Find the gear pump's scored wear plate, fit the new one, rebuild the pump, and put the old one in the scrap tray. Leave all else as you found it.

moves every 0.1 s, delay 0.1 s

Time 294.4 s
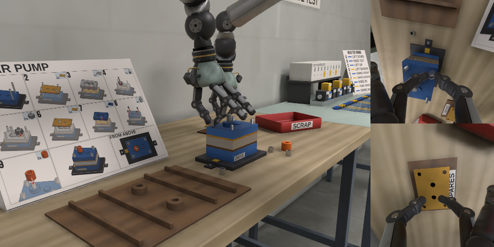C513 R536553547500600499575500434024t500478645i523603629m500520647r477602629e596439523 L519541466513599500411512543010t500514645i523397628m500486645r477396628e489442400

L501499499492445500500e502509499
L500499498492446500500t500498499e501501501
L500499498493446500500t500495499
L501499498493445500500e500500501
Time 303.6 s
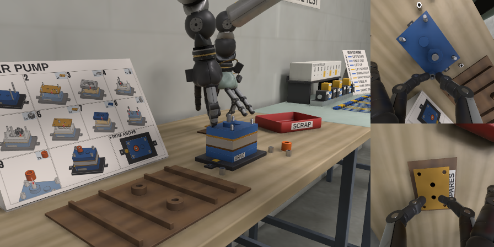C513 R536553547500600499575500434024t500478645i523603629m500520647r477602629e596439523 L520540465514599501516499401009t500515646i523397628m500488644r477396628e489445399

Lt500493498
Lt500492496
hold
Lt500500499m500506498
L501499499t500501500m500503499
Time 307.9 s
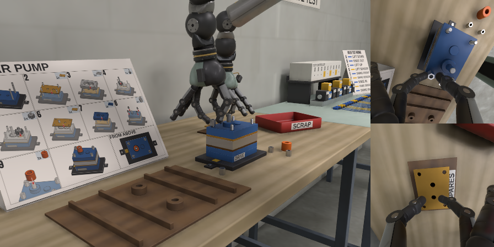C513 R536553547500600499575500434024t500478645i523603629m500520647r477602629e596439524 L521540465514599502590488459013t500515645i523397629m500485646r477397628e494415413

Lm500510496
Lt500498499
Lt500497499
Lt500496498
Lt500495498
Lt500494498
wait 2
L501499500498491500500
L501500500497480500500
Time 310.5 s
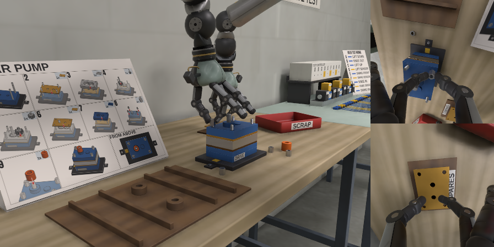C513 R537553547500600499575500434024t500478645i523603629m500520647r477602629e596439524 L519540466513599500410512542010t500514645i523397628m500486645r477396628e489442401

L500499499493447500500t500499500
L500499499492445500500t500497500e501502500
L500499498492444500500
L500499498493446500500e500498501
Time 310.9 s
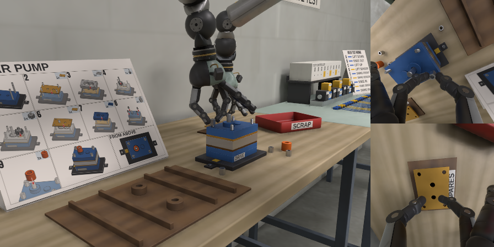C513 R537553547500600499575500434024t500478645i523603629m500520647r477602629e596439523 L519540466514599500409513461010t500515646i523397628m500487645r477396628e489445400

L500499498493446500500
L500499498492445500500t500496498e501499502
L501500498492445499500t500495497e501499503
L501499499493448500500t500494497e501499503
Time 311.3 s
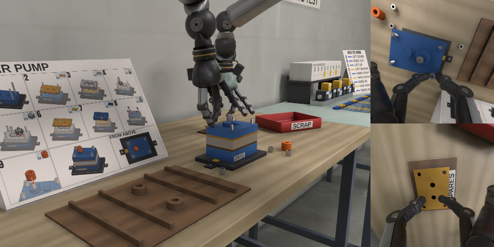C513 R537553547500600499575500434024t500478645i523603629m500520647r477602629e596439523 L519540465514599500468505405009t500514646i523397628m500487645r477396628e489444400

L501499499495462500500t500493496e500497501
L501498498497476500500t500492496
L501498498499489500500
L501499499500497500500
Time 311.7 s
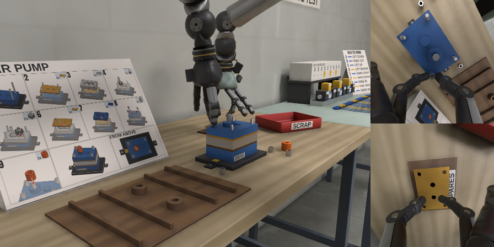C513 R536553547500600499575500434024t500478645i523603629m500520647r477602629e596439523 L520540465514599501518498402009t500514644i523397628m500487645r477396628e489444400

hold
L501498499500500500500
hold
Lt500500501m500506498
L501499499t500500501m500502499
Lt500500499m500499500
L501500498t500500499
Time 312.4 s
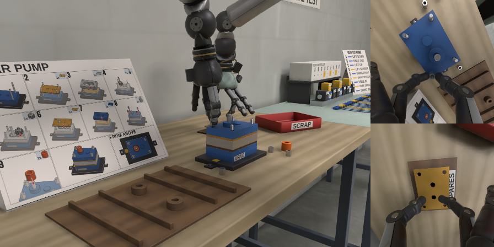C513 R536553547500600499575500434024t500478645i523603629m500520647r477602629e596439523 L520540465514599501519498402011t500515645i523397628m500486645r477396628e489444400

L501500498500502500500m500499500
L501499498501506500500t500501500m500499500
L500499499502512500500t500502500m500498500
L500499499503524500500m500498500
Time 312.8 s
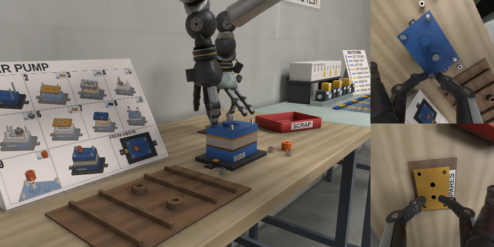C513 R537553547500600499575500434024t500478645i523603629m500520647r477602629e596439523 L520540464514599501509499400014t500516645i523397628m500484645r477396628e489443400

L500499499505534500500t500503500e500489506
L500499499506539500500t500504500m500498501
L500499499506541500500r500501501
L501498500505541500500
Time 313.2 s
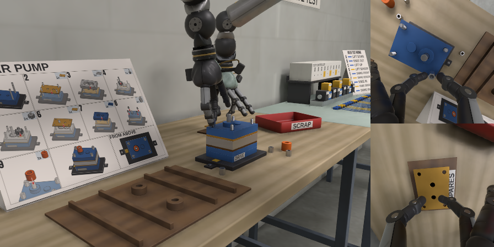C513 R537553547500600499575500434024t500478645i523603629m500520647r477602629e596439523 L519540465515599500454507411019t500519645i523397628m500482646r477397628e489439401

L500497500505538501500i500501501m500499501
L500498500504528500500t500501500
L502501499503518500500
L501501499502508500500
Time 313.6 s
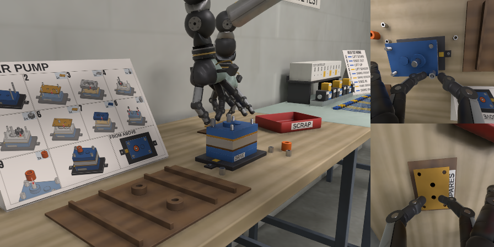C513 R537553547500600499575500434024t500478645i523603629m500520647r477602629e596439523 L519540465514599500421511440022t500520645i523397629m500481647r477397629e489436402

L500500499500502500500
Le502496505
L501499499
hold
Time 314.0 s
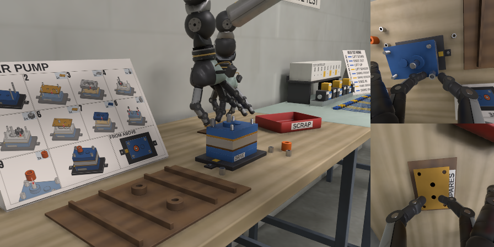C513 R536553547500600499575500434024t500478645i523603629m500520647r477602629e596439523 L519540466514599500420511442022t500520645i523398629m500481647r477397629e489435403

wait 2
Lt500492500i500499499m500510497r500499499
hold
Lt500494500m500510496
Lt500497500m500509496
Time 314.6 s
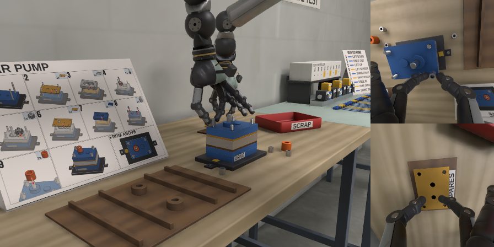C513 R537553547500600499575500434024t500478645i523603629m500520647r477602629e596439523 L519540465514599500420511442011t500515645i523397629m500487645r477397628e489435403

Lt500495500m500509496
Lt500493499
Lt500491498
Lt500490497
Lt500489496
Lt500489495
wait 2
L501499499500491500500
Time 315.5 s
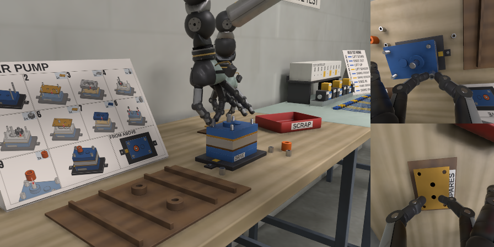C513 R536553547500600499575500434024t500478645i523603629m500520647r477602629e596439523 L519540465514599499420511441008t500512645i523397628m500487645r477396628e489435403

L501499498499481500500
L501499498496470500500
L501499499495462500500
L501499499494458500500
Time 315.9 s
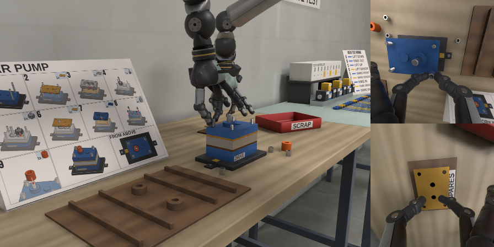C513 R536553547500600499575500434024t500478645i523603629m500520647r477602629e596439523 L519540465514599500444508417008t500512645i523397628m500486645r477396628e488439401

L501499499494459499500
L501499499496468499500e501506500
L501498498498478500500
L500494498499489500500
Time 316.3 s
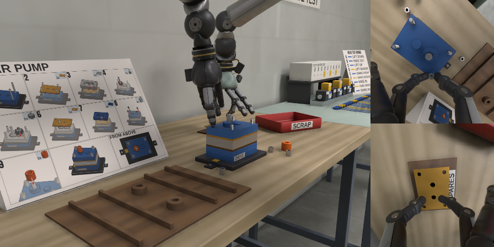C513 R536553547500600499575500434024t500478645i523603629m500520647r477602629e596439523 L519540464515599501495502400008t500512645i523397628m500486645r477396628e488442399

L500491498
L501490499
L502491498
L502493498
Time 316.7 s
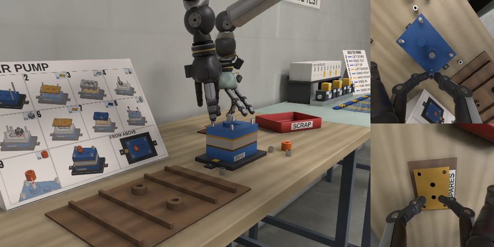C513 R537553547500600499575500434024t500478645i523603629m500520647r477602629e596439523 L519537464515599501501501400008t500512645i523397628m500486645r477396628e488440399

L501495499
L500497499
L500497499
hold
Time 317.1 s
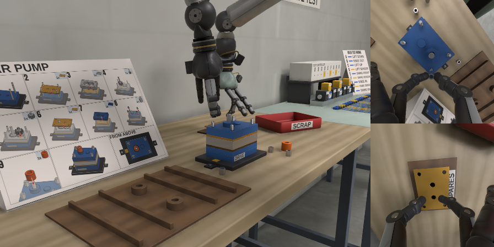C513 R537553547500600499575500434024t500478645i523603629m500520647r477602629e596439523 L519535464515599501501501400008t500512645i523397628m500486645r477396628e488440398

hold
hold
L501494498500502501500e500493503
L502489497500505501500e499486502
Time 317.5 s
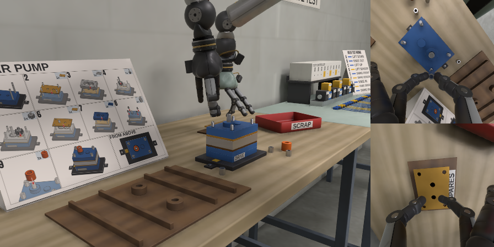C513 R536553547500600499575500434024t500478645i523603629m500520647r477602629e596439523 L519534464514599501500501400008t500512645i523397628m500486645r477396628e487438399

L503491495501510501500e499485502
L504496491502515501500e498490498
L505498487503521501500e497493495
L506499484503527502500e497494494
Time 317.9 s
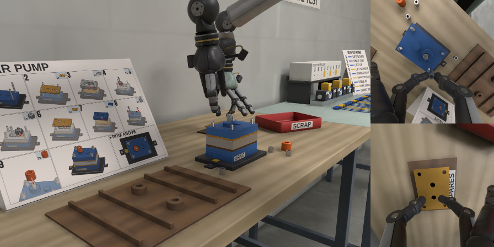C513 R537553547500600499575499434024t500478645i523603629m500520647r477602629e596439523 L521532461513599501477504403008t500512645i523397628m500486645r477396628e486433398

L507499481503533502500e497492494
L509499479503538502500e497491494
L510499479504539503500e497490494
L510500478504540503500
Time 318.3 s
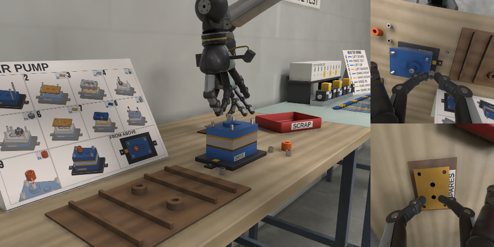C513 R536553547500600499575500434024t500478645i523603629m500520647r477602629e596439523 L524532453509600500430507429008t500512645i523397628m500486645r477396628e485429395

L510500478502541502500
L510499478502541502500
L510499478502540503500
L510499477502540503500
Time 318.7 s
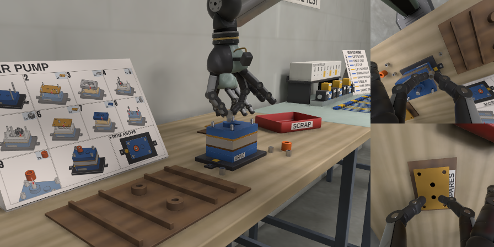C513 R536553547500600499575500434024t500478645i523603629m500520647r477602629e596439523 L527532445506600500403506477008t500512645i523397628m500486645r477396628e484427393

L510499478501539502500
L510500479501536502500
L509503481501534502500
L508508483500531502500
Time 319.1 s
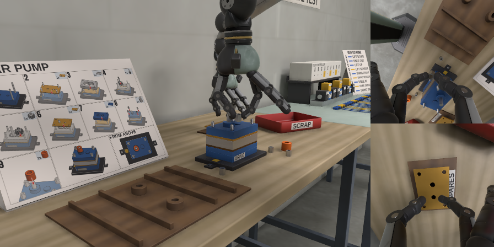C513 R537553547500600499575500434024t500478645i523603629m500520647r477602629e596439523 L532532435502600500408502540008t500512645i523397628m500486645r477396628e483425391

L506518486500526502500
L505528489500519501500
L502534494500511501500
L500536496500506501500
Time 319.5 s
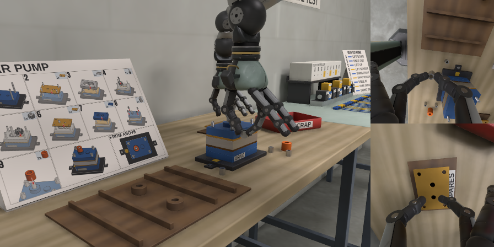C513 R537553547500600499575500434024t500478645i523603629m500520647r477602629e596439523 L534544431499600499424500565008t500512645i523397628m500486645r477396628e484433393

L500532497
L501527498
L502520499e503512502
L502514500e503507504
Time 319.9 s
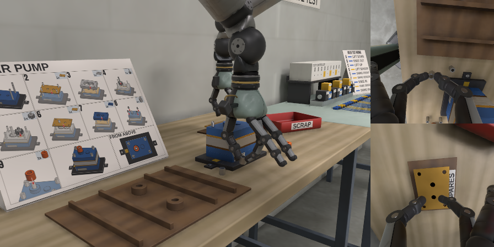C513 R536553547500600499575500434024t500478645i523603629m500520647r477602629e596439523 L534556430499600499426500567008t500512645i523397628m500486645r477396628e486441394

L501509500
L500505499
L500502499
L500501499
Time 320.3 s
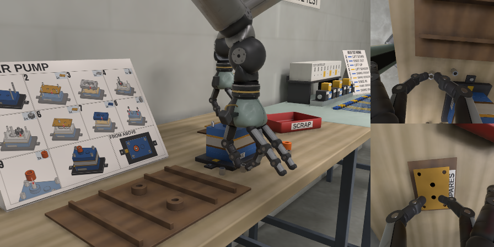C513 R536553547500600499575500434024t500478645i523603629m500520647r477602629e596439523 L534559430499600499426500567008t500512645i523397628m500486645r477396628e487443394

hold
hold
L501504499
L501508499
L501508499
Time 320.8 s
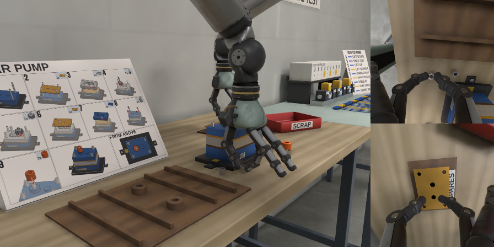C513 R537553547500600499575500434024t500478645i523603629m500520647r477602629e596439523 L534561430499600499425500567008t500512645i523397628m500486645r477396628e487445394

L501507500
L501505500
L501503499e500507495
L501502499e500509493
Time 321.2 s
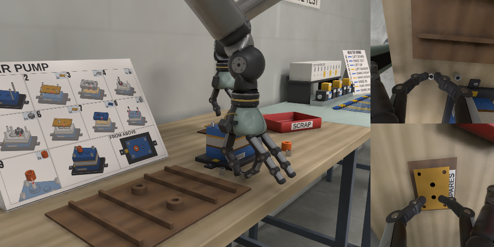C513 R536553547500600499575500434024t500478645i523603629m500520647r477602629e596439523 L534564430499600499426500567008t500512645i523397628m500486645r477396628e487447393

L501501500e500509493
Le500505496
hold
L500500499
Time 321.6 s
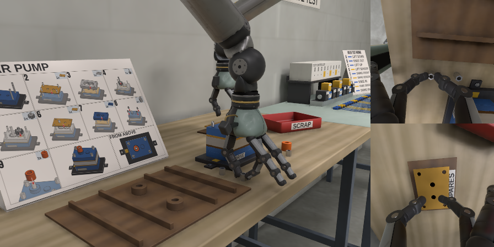C513 R536553547500600499575500434024t500478645i523603629m500520647r477602629e596439523 L534564430499600499426500567008t500512645i523397628m500486645r477396628e487450392

hold
hold
hold
Lt500501500m500505498
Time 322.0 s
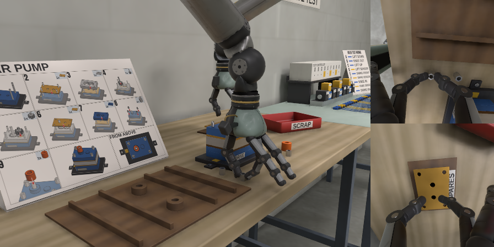C513 R537553547500600499575500434024t500478645i523603629m500520647r477602629e596439523 L534564430499600499426500567008t500512645i523397628m500486645r477396628e487450392

Lt500499500m500501500
Lt500501500m500499500
hold
Lt500500499m500499500
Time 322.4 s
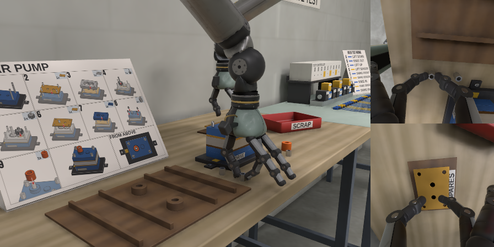C513 R537553547500600499575500434024t500478645i523603629m500520647r477602629e596439523 L534565430499600499426500567011t500514645i523397628m500485645r477396628e487450392

Lt500501500m500499500
Lt500505500m500495500
hold
Lt500505500
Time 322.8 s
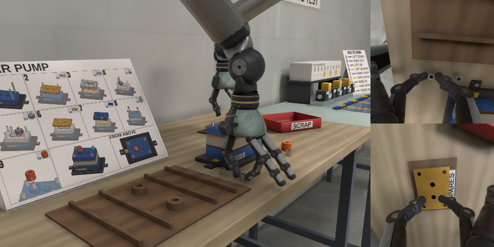C513 R536553547500600499575500434024t500478645i523603629m500520647r477602629e596439523 L534565430499600499426500567017t500516645i523397628m500482645r477396628e487450392

Lt500505500m500498501r500501501
hold
Li500501501m500500501
Lm500501501
hold
L501495500m500501500
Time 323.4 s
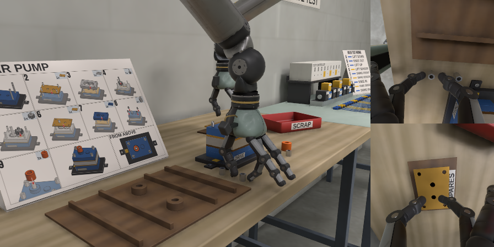C513 R536553547500600499575500434024t500478645i523603629m500520647r477602629e596439523 L534565430499600499426500567025t500521645i523397629m500479647r477397629e487450392

L500488500
L500478499
L501468499
L501461499
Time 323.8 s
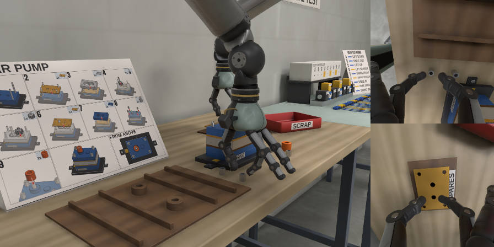C513 R536553547500600499575500434024t500478645i523603629m500520647r477602629e596439523 L534558430499600499426500567024t500522645i523398629m500480647r477397629e486444391

L501457500e494471500
L500457505e496469504
L500461511e498471507
L501467521
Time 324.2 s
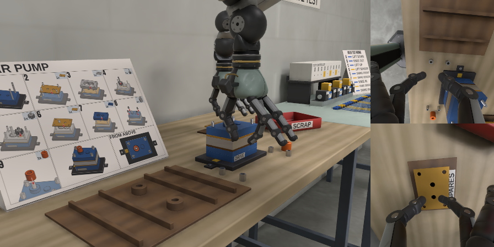C513 R537553547500600499575500434024t500478645i523603629m500520647r477602629e596439523 L534539432499600500426499567024t500522645i523398629m500480646r477397629e484431392

L501476531
L501485538
L501493541
L502497542
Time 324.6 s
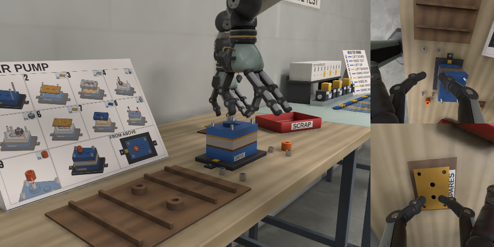C513 R537553547500600499575500434024t500478645i523603629m500520647r477602629e596439523 L534530447499600499426500567024t500522645i523398629m500480646r477397629e488427402

L501498541
L500498536
L500499529501500499500
L499502521
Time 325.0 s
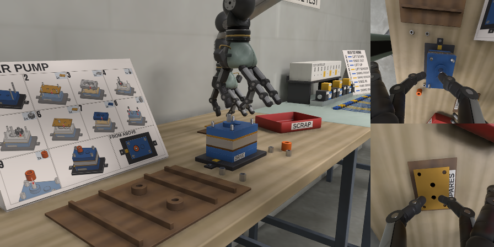C513 R537553547500600499575500434024t500478645i523603629m500520647r477602629e596439523 L534530464499600499426500567024t500522645i523398629m500480646r477397629e494427412

L499504513
L499505506
L500506502
L500505499
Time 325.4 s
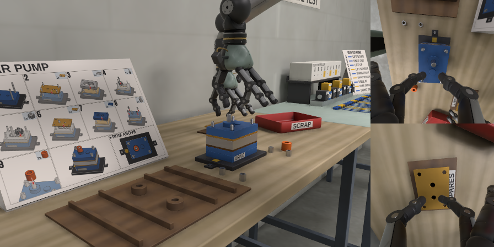C513 R537553547500600499575500434024t500478645i523603629m500520647r477602629e596439523 L533531470500600499426501567024t500522645i523398629m500480646r477397629e495428415

L501503498
L501502498
hold
hold
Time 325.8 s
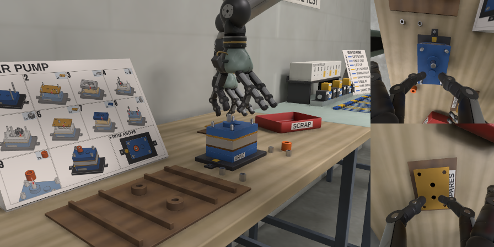C513 R537553547500600499575500434024t500478645i523603629m500520647r477602629e596439523 L533534470500600499426500567024t500522645i523398629m500480646r477397629e496430415

L500499499
hold
Lt500503501i500501501m500497501r500501501
Lt500516504i500508506m500485504r500508506
Lt500531505i500518512m500468504r500518513
Lt500545501i500524515m500455500r500524515
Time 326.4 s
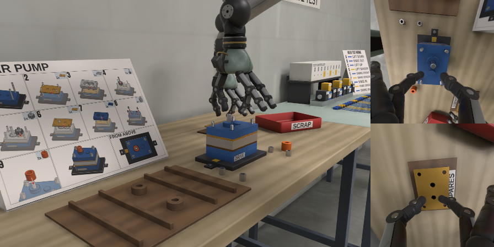C513 R537553547500600499575500434024t500478645i523603629m500520647r477602629e596439523 L533534470500600500426500567052t500535649i523406636m500465651r477405635e496430415

Lt500541496i500520511m500465497r500521511
Lm500476495r500513506
Lt500514495
hold
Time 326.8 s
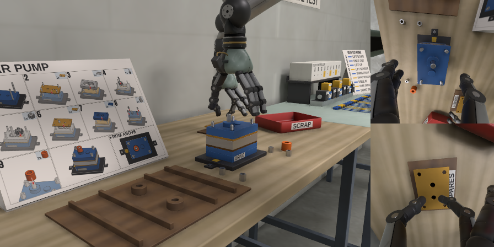C513 R537553547500600499575500434024t500478645i523603629m500520647r477602629e596439523 L533534470500600500426500567126t500573646i523425646m500428647r477425646e496430415

hold
L501507499t500499499i500504500m500503500r500504500
L501515499t500494500i500508500m500507500r500508500
L501520499500500501500t500491500i500510500m500510500r500510500
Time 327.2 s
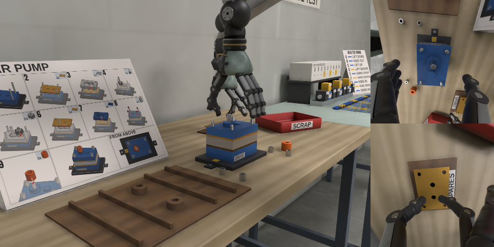C513 R537553547500600499575500434024t500478645i523603629m500520647r477602629e596439523 L533537470500600499426500567124t500572645i523430647m500430647r477430647e496432415

L501521500t500490500i500510500m500510500r500510500e506511506
L501518500t500497501i500501500m500501500r500501500
L501513499t500487502i500506501m500505501r500506501
L501509498t500502500i500502500m500502500r500503500
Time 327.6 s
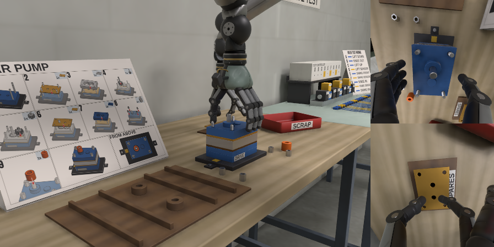C513 R537553547500600499575500434024t500478645i523603629m500520647r477602629e596439523 L534545470499600499426500567109t500563646i523437647m500437647r477438647e498436417

L500505498t500500499i500503500
L500503499t500501498i500498499m500498499r500499499
L500502500t500488501i500506501m500506501r500506501
Lt500501499i500500499m500500499r500499500
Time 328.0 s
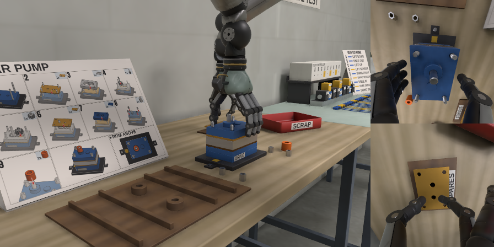C513 R537553547500600499575500434024t500478645i523603629m500520647r477602629e596439523 L534547470499600499426500567103t500560646i523440647m500440647r477441647e499437417

Lt500499500i500501500m500501500r500501500
Lt500503498i500498499m500498499r500497499
Lt500502499
Lt500500499i500501500m500501500r500501500
Lt500496500i500505500m500505500r500505500
Lt500495500
Li500505500m500505500r500505500
Lt500497500i500505500m500505500r500505500
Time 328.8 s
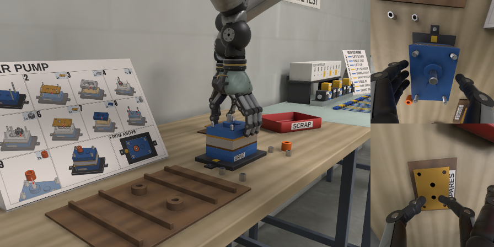C513 R537553547500600499575500434024t500478645i523603629m500520647r477602629e596439523 L534547470499600499426500567093t500556645i523446647m500446647r477446646e499437417

Li500505500m500505500r500505500
Lt500497500i500505500m500505500r500505500
Lt500496500i500505500m500505500r500505500
Lt500496500i500505500m500505500r500505500
Lt500496500i500500501m500501500r500501500
Lt500496500i500499500m500499500r500499500
